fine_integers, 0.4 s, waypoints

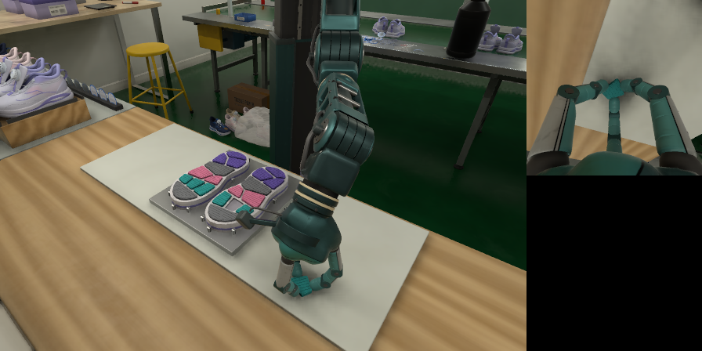R 620 -228 845, 0 0 -100, -60 80 0, 23, tips 0 -19 153, 17 10 152, -18 11 153. Base. Camera 934 -347 1300, -79 15 -59, 19 98 -1
62047,-22821,84484,9864,-29814,12,2342,0,-1945,15256,1674,966,15231,-1841,1063,15271,0,0,0

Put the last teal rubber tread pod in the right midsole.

58528,-24555,89049,7425,-30526,27,880,0,-1446,15065,1260,758,15006,-1235,659,14967,0,3,3
